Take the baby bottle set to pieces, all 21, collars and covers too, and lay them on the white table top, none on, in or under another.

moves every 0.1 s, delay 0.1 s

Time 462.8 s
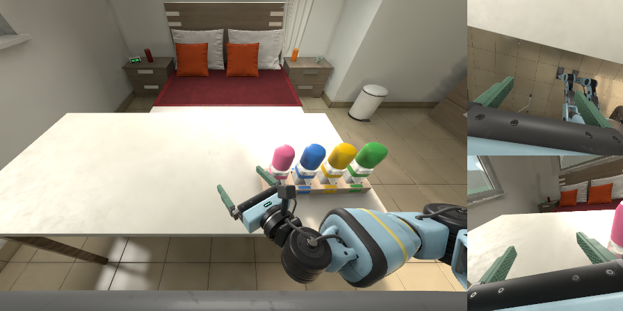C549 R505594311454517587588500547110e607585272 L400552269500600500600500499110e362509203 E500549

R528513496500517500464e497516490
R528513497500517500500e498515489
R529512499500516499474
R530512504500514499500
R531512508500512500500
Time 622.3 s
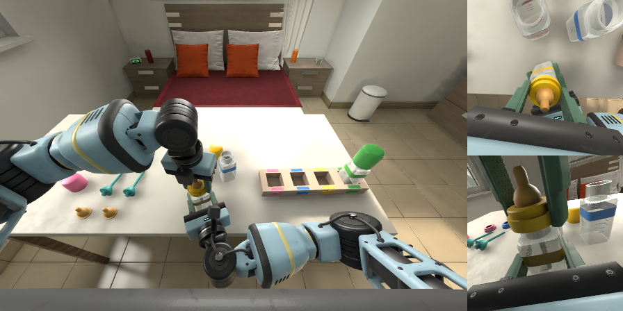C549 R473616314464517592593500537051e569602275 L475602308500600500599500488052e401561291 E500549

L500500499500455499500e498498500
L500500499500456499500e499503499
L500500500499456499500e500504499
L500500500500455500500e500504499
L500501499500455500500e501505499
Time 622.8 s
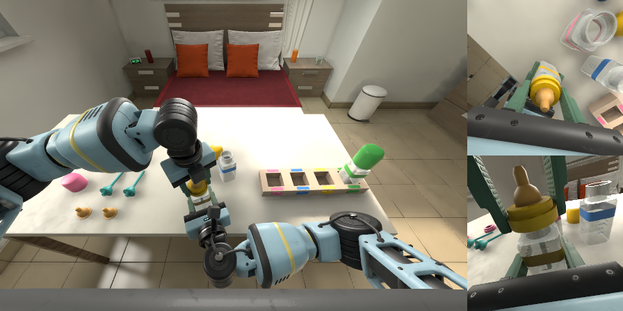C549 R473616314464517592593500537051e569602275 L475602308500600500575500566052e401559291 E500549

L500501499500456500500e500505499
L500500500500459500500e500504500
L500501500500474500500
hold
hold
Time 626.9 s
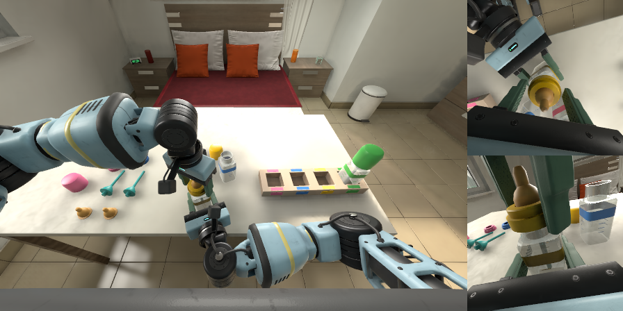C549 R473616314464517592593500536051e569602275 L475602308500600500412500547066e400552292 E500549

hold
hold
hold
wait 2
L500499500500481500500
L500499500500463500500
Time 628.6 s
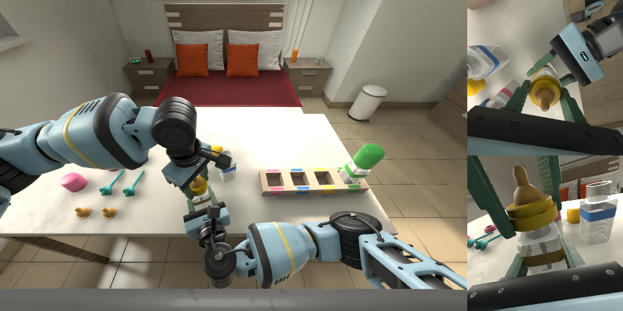C549 R473615314464517592593500537051e569602275 L475601308501600500456500410054e400553291 E500549

L499499500500455500500
L500499500499455501500
L500499500499456500500e501500501
L500499500500456500500e500499500
L499499500500455500500e500501500
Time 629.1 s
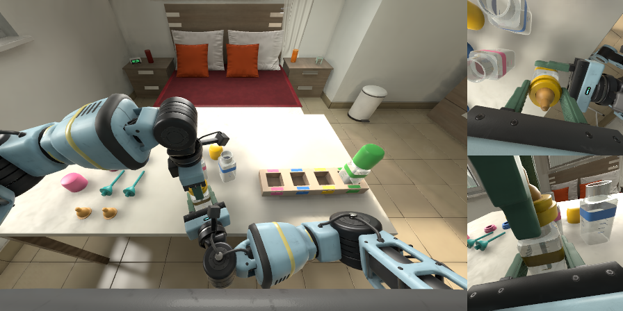C549 R473615314464518592593500537051e569602275 L475601308500600500537500407054e400554291 E500549

L499499500500455500500e500502500
L499500500499456500500e500503500
L500499500499456500500
L500499499500455500500
L500499499500455500500
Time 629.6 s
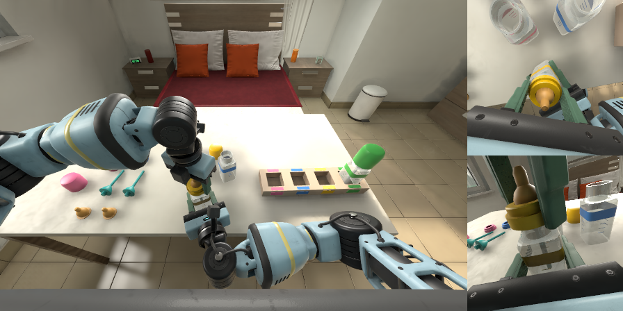C549 R473615314464518592593500537051e569602275 L475601308500600500593500464054e400555291 E500549

L499499499500456500500
L499499500499456500500e500501499
L500499500499455500500e500500499
L500500499500455500500e500502500
L500500499500456500500e500504500
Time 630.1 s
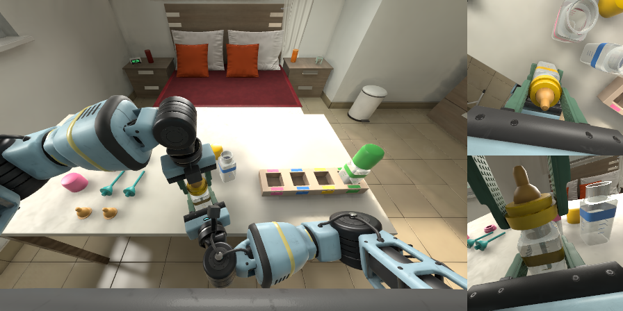C549 R473616314464517592593500537051e569602275 L475601308500600500589500546054e401558291 E500549

L500499500500456500500e500503500
L500499500500455500500
L500499500500458500500
L500499500500474500500
hold
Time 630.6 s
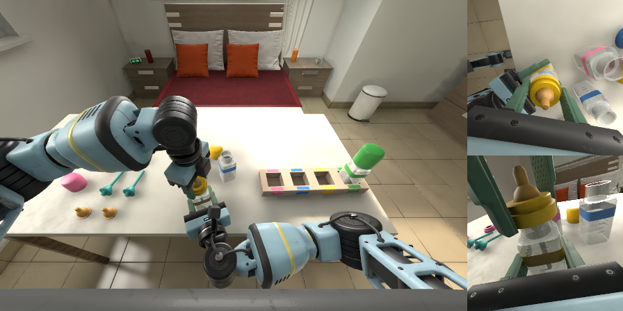C549 R473616314464517592593500536051e569602275 L475600308500600500528500596054e401559291 E500549

hold
hold
L500499500
L500497500
L500495500
L500494500
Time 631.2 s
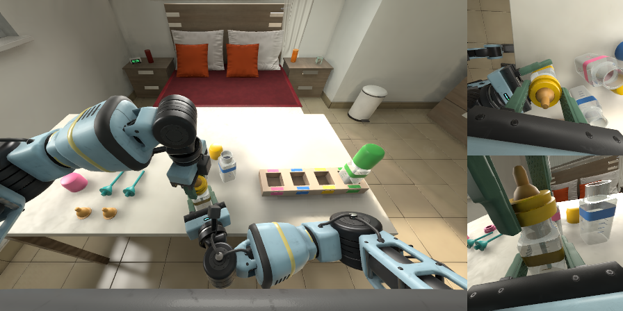C549 R473616314464517592593500536051e569602275 L475600308500600500520500598054e401559291 E500549

L500494500
L500494500
L500494500e499493501
L500494500e498490501
L500494500e498489501
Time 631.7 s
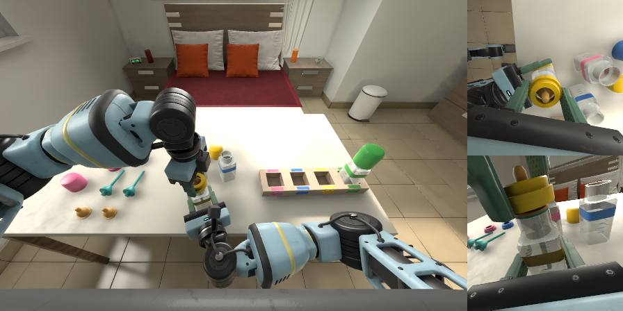C549 R473616314464517592593500536051e569602275 L475597308500600500520500598054e401557292 E500549

L500495499e499489501
L500494500e499491501
L500494500e500494500
L500496500
hold
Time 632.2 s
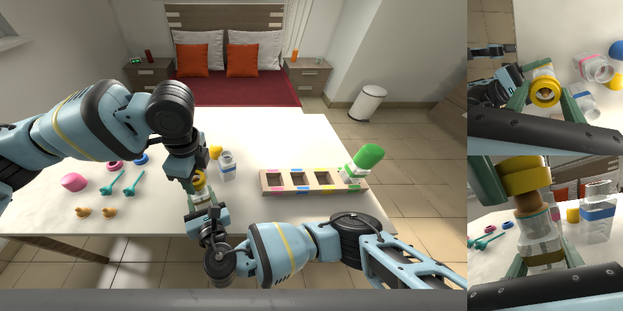C549 R473616314464517592593500536051e569602275 L475594308500600500520500598054e401552292 E500549

L500500500
hold
hold
L501486500e500489502
L499474502e498474502
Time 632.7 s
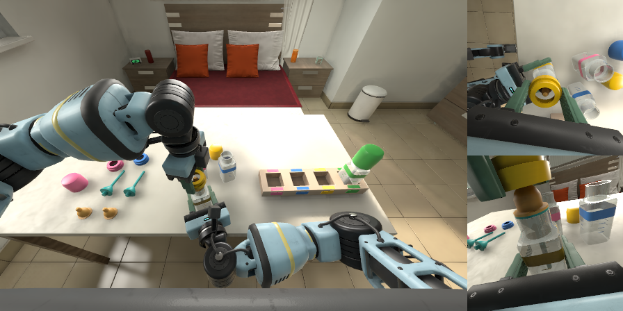C549 R473616314464517592593500536051e569602275 L475593308500600500520500598054e401552292 E500549

L488478510e491477497
L475489520e483490491
L467498527e479499488
L464504530e480502488
L463508530
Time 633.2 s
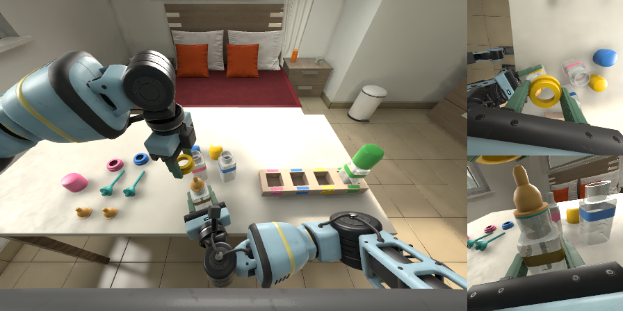C549 R473616314464517592593500536051e569602275 L466585315500600500520500598054e395545290 E500549

L464511530
L466514531
L468518531
L470523530
L472525529
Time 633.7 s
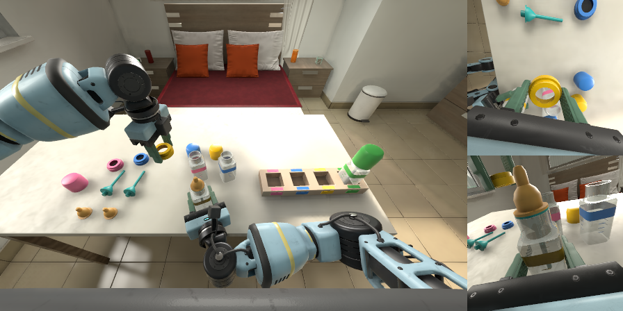C549 R473616314464517592593500536051e569602275 L448592332500600500520500598054e388548285 E500549

L473527529
L474527529
L475528529
L476528528
L477530525
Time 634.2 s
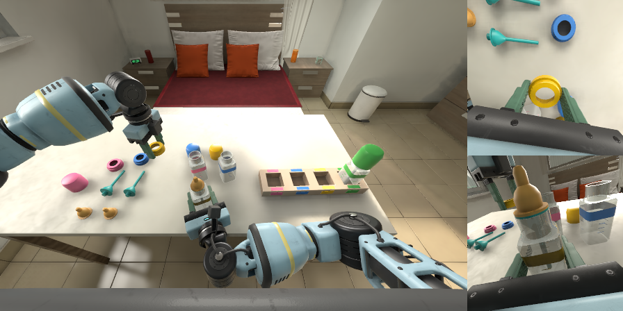C549 R473616314464517592593500536051e569602275 L433606348500600500520500598054e389554285 E500549

L481531522
L489531513
L497530505
L501525501
L501517500
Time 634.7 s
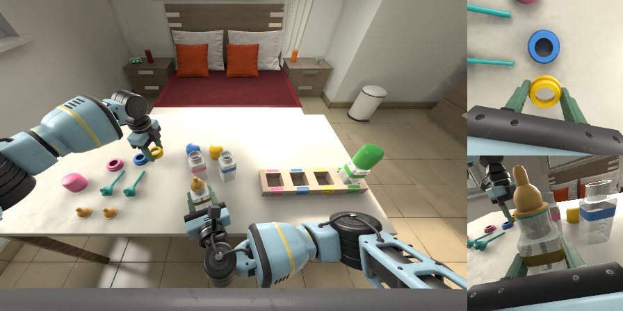C549 R473616314464517592593500536051e569602275 L425623357500600500520500598054e394561287 E500549

L501508500
hold
hold
hold
L500501500
L500502500
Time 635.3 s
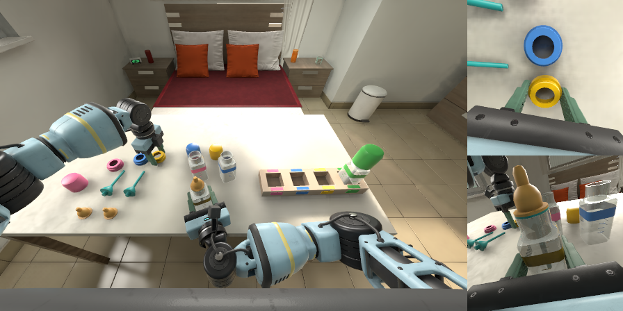C549 R473616314464517592593500536051e569602275 L425628357500600500520500598054e395563287 E500549

L500503500
L500503500
L500503500
L500502500
L500502500
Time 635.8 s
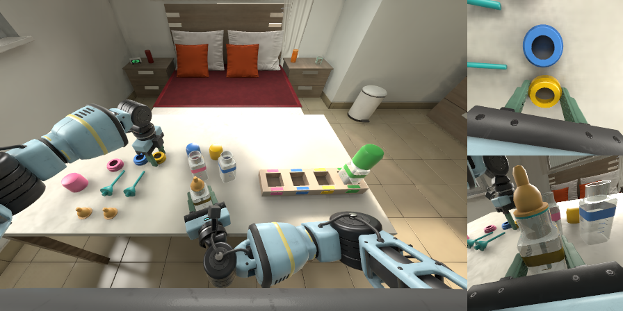C549 R473616314464517592593500536051e569602275 L425629357500600500520500598054e395564287 E500549

L500503501
L500500500
hold
hold
hold
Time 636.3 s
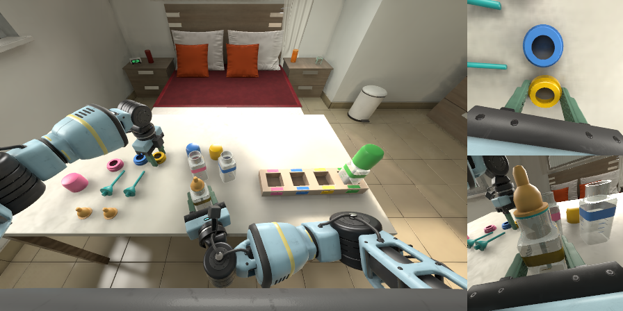C549 R473616314464517592593500536051e569602275 L425629357500600500520500598054e395564287 E500549

hold
hold
L500500501500500500514
hold
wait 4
L500479499
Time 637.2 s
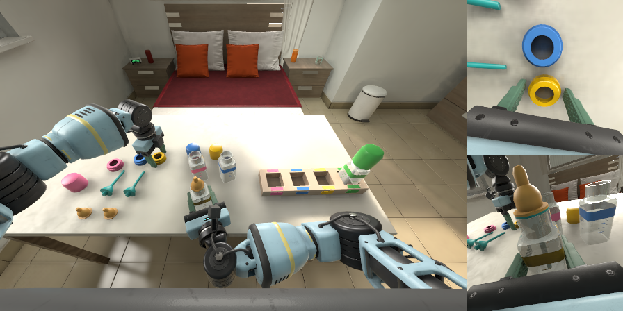C549 R473616314464517592593500536051e569602275 L425629357500600500520500598068e395564287 E500549

L502459497500499500497
L508452491
L516459482499500500494
L521464476e489485496
L525470472499500500497
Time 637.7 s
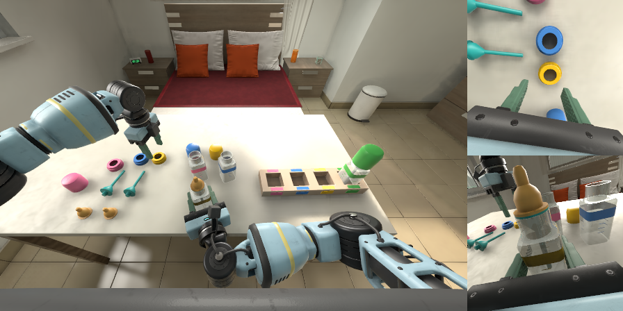C549 R473616314464517592593500536051e569602275 L429611353500600500520500598061e391557286 E500549

L527472470
L529471470500500499496
L529473470
L530475470499500500497
L532478468
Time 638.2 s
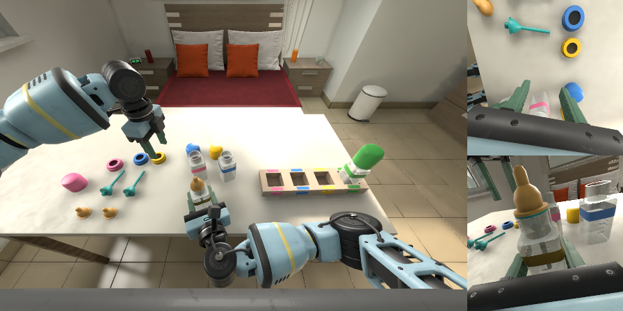C549 R473616314464517592593500537051e569602275 L443595338500600501519499598054e387551284 E500549

L534481467e508491506
L536486468e511490508
L537489468500500500496e514485510
L538492468e516487511
L537495469e520492511
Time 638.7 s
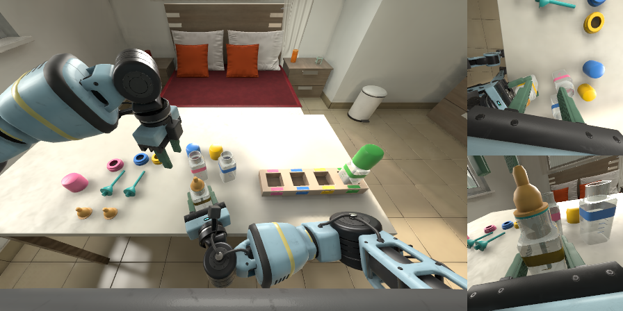C549 R473616314464517592593500536051e569602275 L461586320500600500519500598047e393546288 E500549

L531506475499500499500e518501510
L523515482e514508507
L512524490e508514503
L504524497500500500503
L500523500
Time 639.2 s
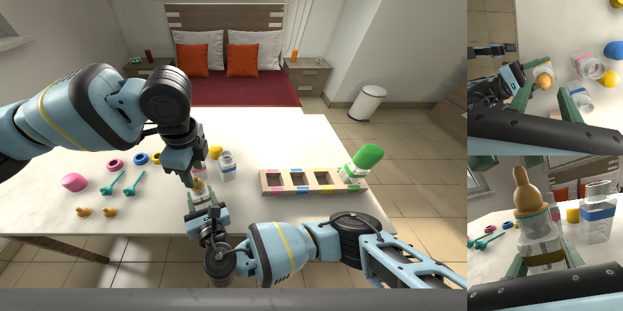C549 R473616314464517592593500536051e569602275 L475590308500600500519500598047e401547292 E500549

L500515501500500500496
L500508500
hold
hold
L500499501500500500477
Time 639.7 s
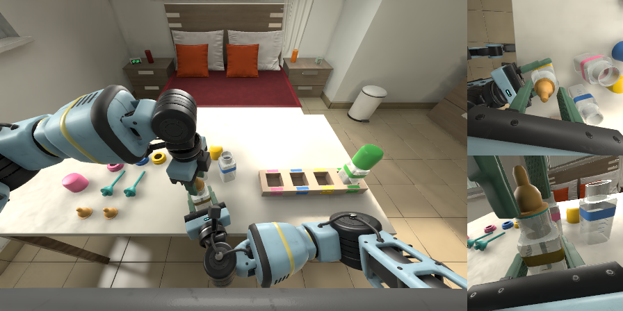C549 R473617314464517592593500536051e569602275 L475598308500600500519500598046e401551292 E500549

hold
L500500500
hold
hold
L500500500500500500495
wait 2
L500499500
L500496500
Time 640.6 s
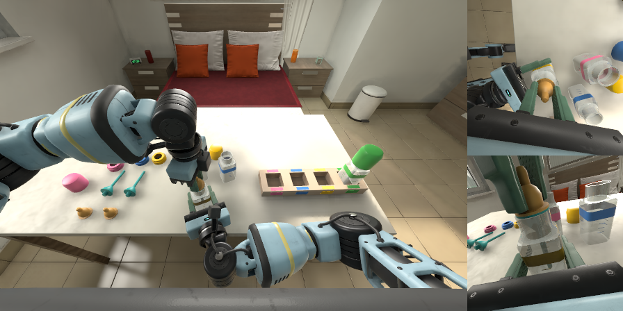C549 R473617314464517592593500536051e569602275 L475598308500600500519500598027e401551292 E500549

L500494500
L500494500
L500495500
L500495500
L500494500
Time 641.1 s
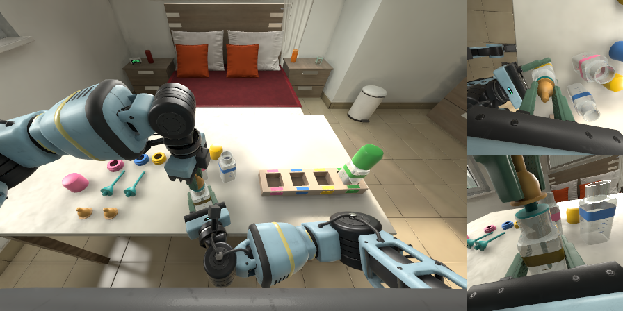C549 R473617314464517592593500536051e569602275 L475595308500600500519500598027e401550292 E500549

L500494500
L500495500
L500495500
L500495500
hold
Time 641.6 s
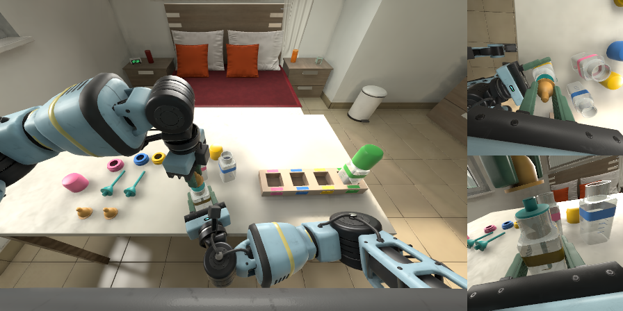C549 R473617314464517592593500536051e569602275 L475592308500600500519500598027e401549292 E500549

hold
hold
L480500498
L459499496
L449501494
L451505494e458499470
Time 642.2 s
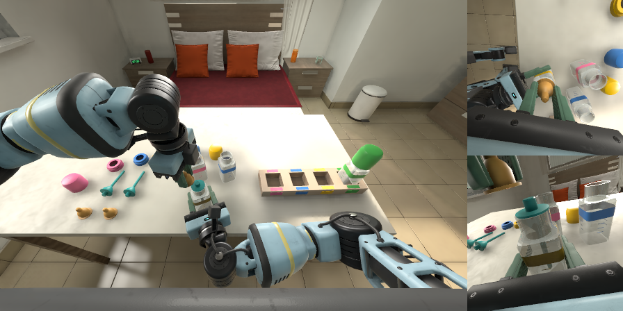C549 R473617314464517592593500537051e569602275 L467591308500600500519500598027e393549288 E500549

L454511494
L456516494
L458523493
L460527494
L461529494
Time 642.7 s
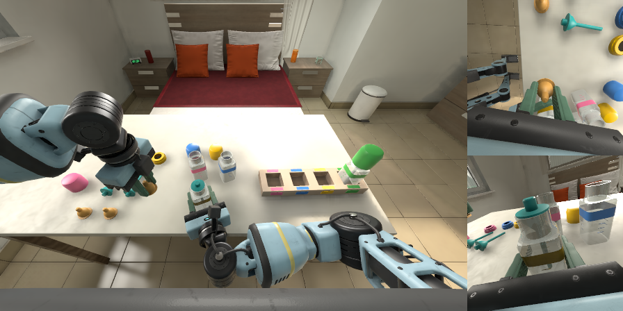C549 R473616314464517592593500537051e569602275 L442598305500600500519500598027e373551271 E500549

L462530493
L466531494
L472532495
L483533496
L493532498e498505495
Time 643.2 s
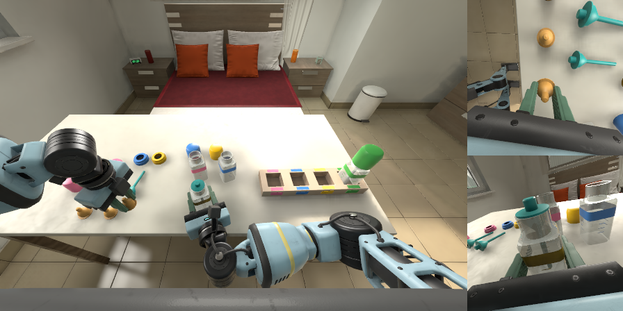C549 R473616314464517592593500537051e569602275 L423615301500600500519500598027e362554254 E500549

L499525500500501500500
L500517500
L500509499
hold
hold
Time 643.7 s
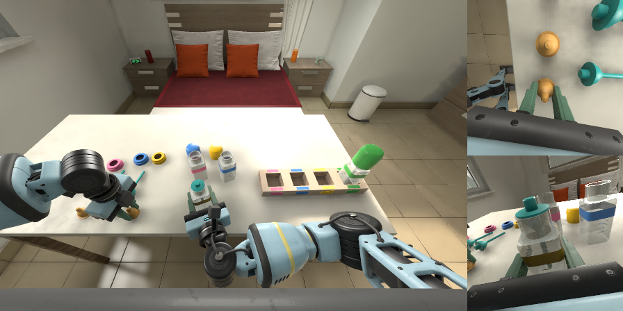C549 R473616314464517592593500536051e569602275 L421627301500600500520500598027e362557253 E500549

hold
L500501501
L500503501
L500503500
L500503500
L500503500
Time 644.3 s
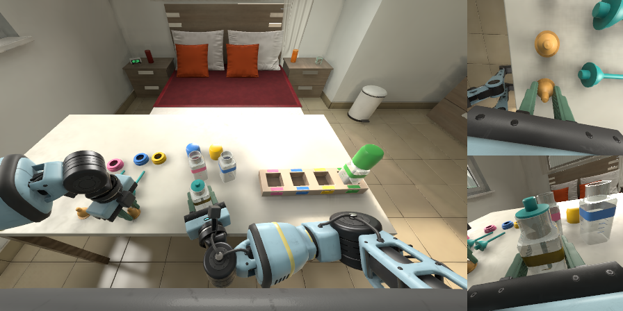C549 R473616314464517592593500536051e569602275 L421628301500600500520500598027e362557254 E500549

L500504500
L500500500
hold
hold
hold
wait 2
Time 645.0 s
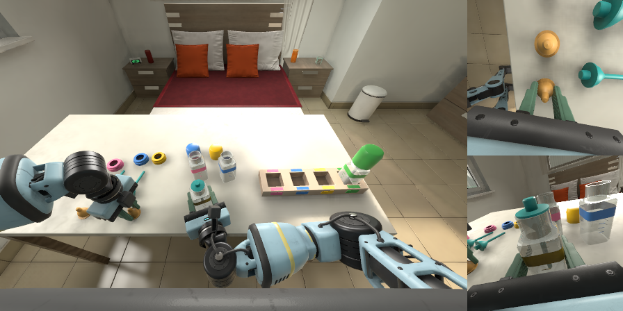C549 R473616314464517592593500536051e569602275 L421628301500600500520500598027e363558254 E500549

L500500500500500500517
hold
hold
hold
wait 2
L500480500
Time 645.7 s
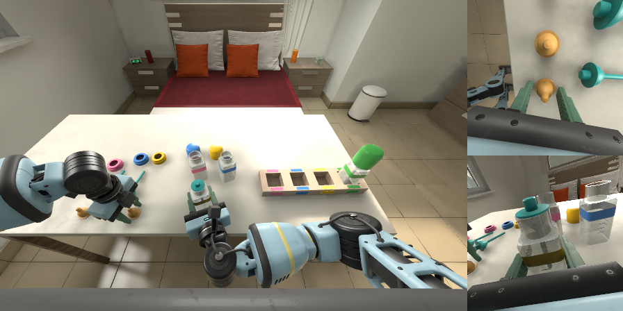C549 R473616314464517592593500536051e569602275 L421628301500600500520500598044e363558254 E500549

L502460500500499499503
L510455502500499495500
L520460503498500491495
L530464504497500487500
L536467505497500484492
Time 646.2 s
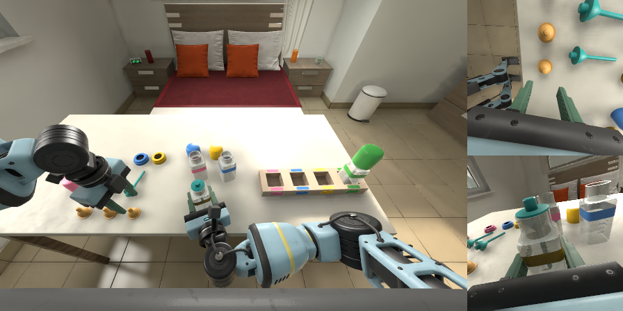C549 R473616314464517592593500536051e569602275 L427609302509600498519500598039e362553254 E500549

L538468505497500483500e506494513
L538468506497500484497
L539471506497500484500
L541475506497500483500
L544482505497500484500
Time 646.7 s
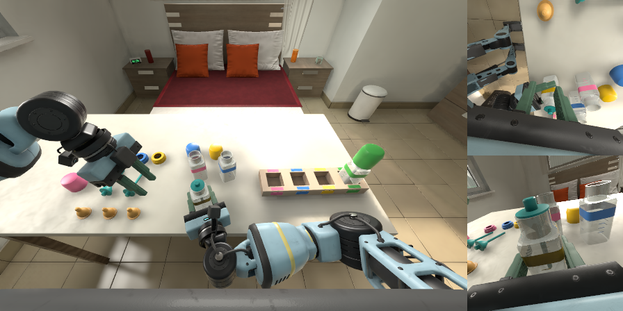C549 R473616314464517592593500536051e569602275 L448591304539592493519500598033e366550261 E500549

L547488505497500486497
L549493506497500487507
L548497506498500487500e520510521
L537504504499500490500
L522511502499500494500
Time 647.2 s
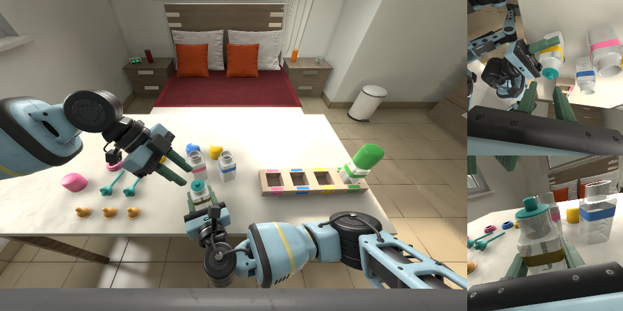C549 R473616314464517592593500536051e569602275 L473587307560579488520500598030e375556272 E500549

L509517501499500497500
L503516501
L500511500
hold
hold
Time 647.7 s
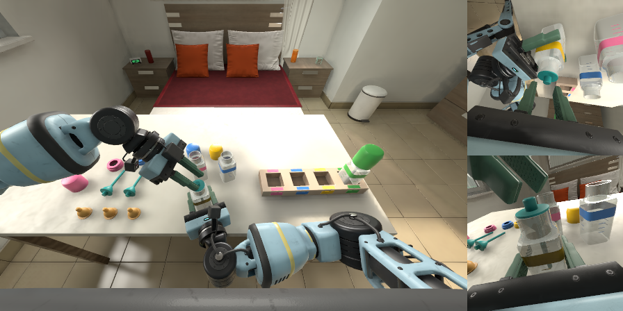C549 R473616314464517592593500536051e569602275 L477594308563577487520500598030e378560274 E500549

hold
L500503500
L500506500
L501507500
L501506501
hold
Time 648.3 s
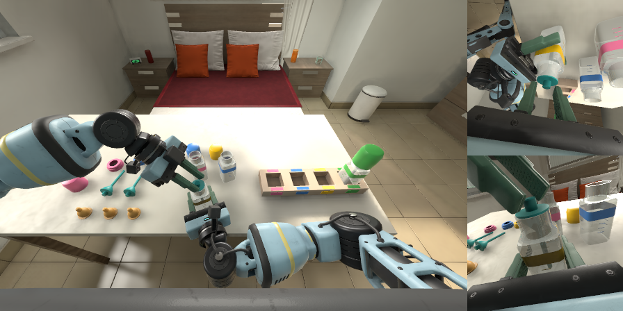C549 R473616314464517592593500536051e569602275 L478596308563577487520500598030e378561274 E500549

L500501500
L500500500501500500477
hold
hold
hold
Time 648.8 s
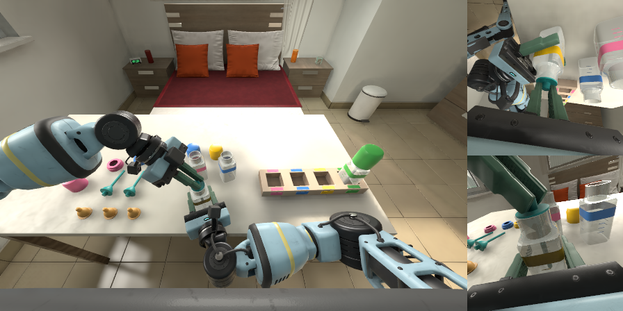C549 R473616314464517592593500536051e569602275 L478597308563577488520500598013e378562274 E500549

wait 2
L500499500
L500497500
L500495500
L500494500
L500495500
L500495500
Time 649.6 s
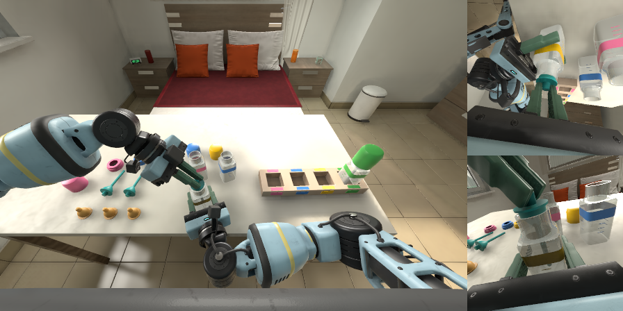C549 R473616314464517592593500536051e569602275 L478595308563577488520500598012e378561274 E500549

L500495500
L500495500
L500496500
hold
hold
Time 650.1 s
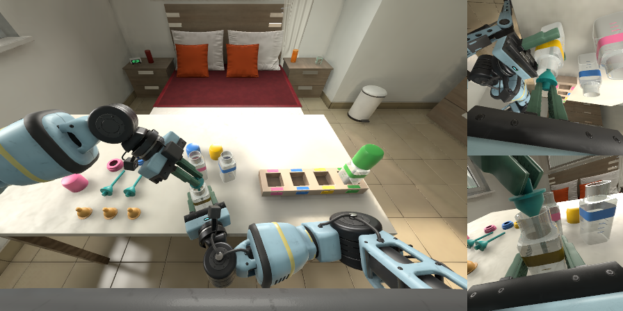C549 R473616314464517592593500536051e569602275 L477592308563577488520500598012e378560274 E500549

hold
L500487500
L500474500
L500468500
L500468500e501484504
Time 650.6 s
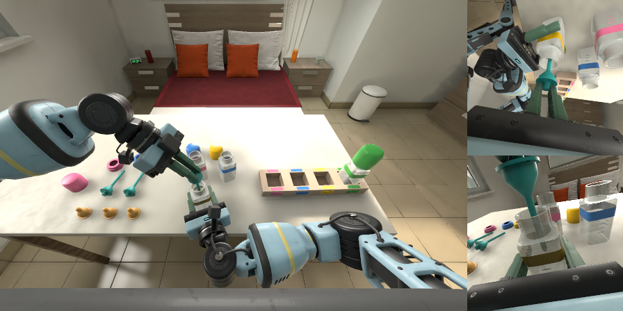C549 R473616314464517592593500536051e569602275 L477585308563577488519499598012e378558275 E500549

L500468500e501483504
L500468500
L500469500499500500500
L500470500
L500481500
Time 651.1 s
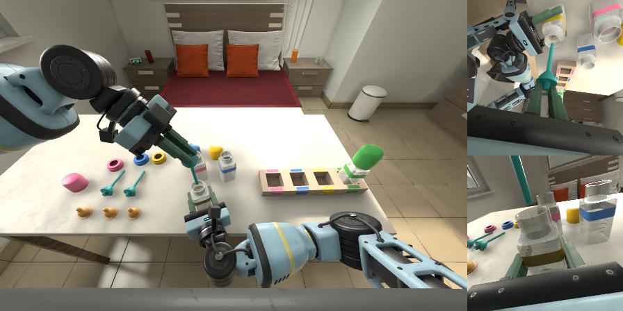C549 R473616314464517592593500536051e569602275 L477568308563577487519500598012e379550277 E500549

hold
hold
hold
R500500500500500500521 L490505501505504503500
L480509502509509507500
L475511502511511508500
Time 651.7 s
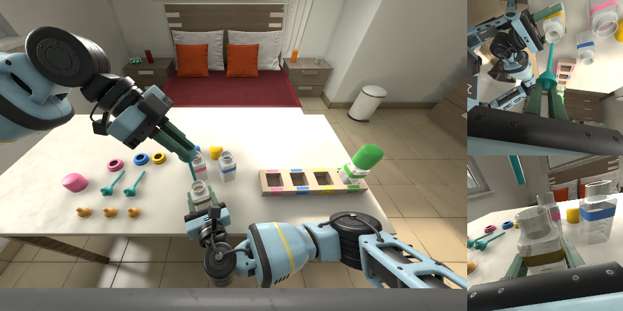C549 R473616314464517592593500536058e569602275 L476566308561578488522498598012e379548278 E500549

L474511503511511509500
L474511503511511509500
R501500498 L475511504511511509500
R505498487 L475512504511510508500
R510497475 L475512504511511508500
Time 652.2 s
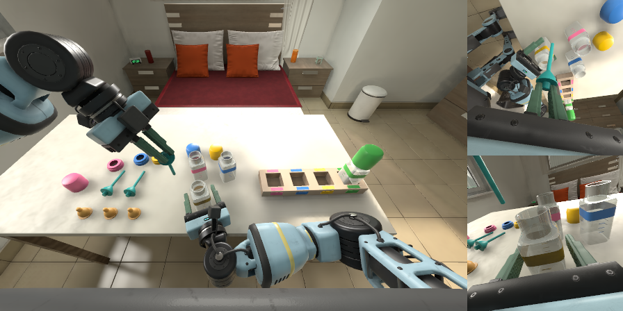C549 R473616314464517592593500537072e569602275 L462572310547588494543483589012e375547273 E500549

R514496469 L476512503511511509500e491496489
R516496470 L478513503511510509500
R525497479500502500500 L479513504511510508500
R535498491500504500500e527501496 L480515504511511508500
R543497504500504500500e536494499 L484515504511511509500
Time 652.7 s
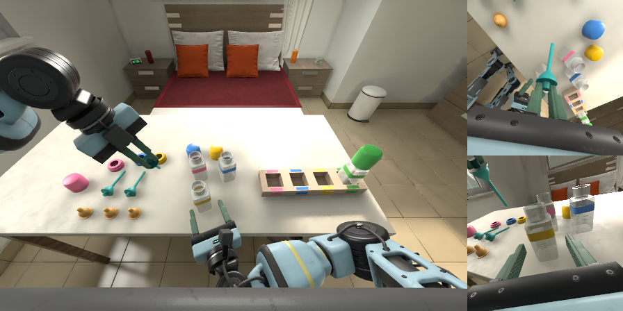C549 R482615300465518592593500536072e575606270 L449579312533594506562474574012e370547268 E500549

R547496513500505500500e541489499 L487515503511510509500
R549495516501506500500e542485496 L489514503511510508500
R549497515501506500500e542484493 L489515503511511508500
R549498515500507500500e540483491 L489517502511511509500
R550498515500508500500e538483489 L490518502511510509500
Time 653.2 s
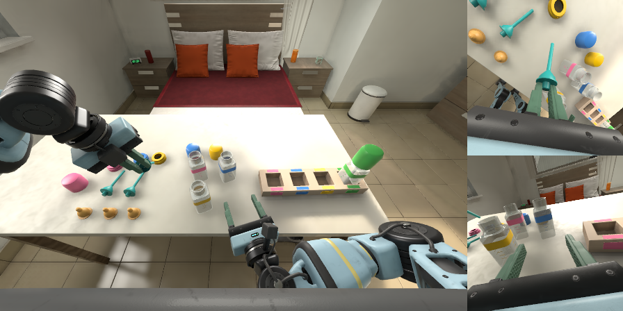C549 R507613305473517595596500527072e597599268 L442587314520596520580472553012e367549263 E500549

R550497514500508500500e537482487 L491517503511510508500
R551497514500508500500e535481485 L492518503511511508500
R551497513500509500500e534479484 L492518502511511508500
R551498511500508500500e532478482 L493518502511510508500
R548499508500506500500e532476479 L492518503511510508500
